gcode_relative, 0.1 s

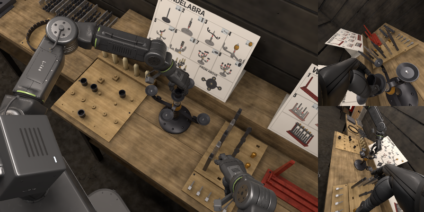R 471 -226 324, 0 0 -100, 44 90 0, 81, tips 13 -10 103, 18 89 104, 3 89 105, -11 90 102, -24 88 86. L 584 114 224, -1 3 -100, -55 83 2, 12, tips 14 -22 104, 12 -58 105, 6 -36 55, -8 -33 50, -17 -33 45. Base. Camera 188 -289 1190, 28 37 -89, 80 -59 1

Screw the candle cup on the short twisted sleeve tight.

T2 G91 G1 X0.0 Y-0.8 Z0.3 A0.2 B0.3 C-11.9 S0.0
T2 M100 (thumb) -0.8 2.0 1.1
T2 M100 (index) -0.3 -1.1 1.0
T2 M100 (middle) 0.0 -1.0 -1.5
